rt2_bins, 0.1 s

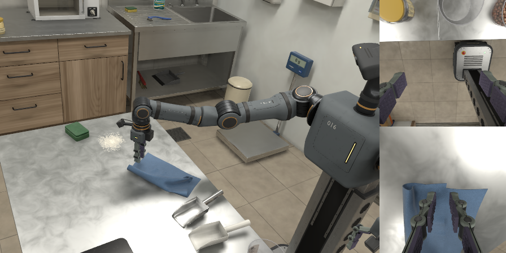R 627 -469 44, -3 -4 -100, -80 -59 5, 21. L 402 337 238, 0 0 -100, 0 -100 0, 106. Camera 1118 482 900, -50 -67 -54, -84 52 14

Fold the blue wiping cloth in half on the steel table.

0 128 128 127 128 128 128 204 128 128 128 128 128 128 0
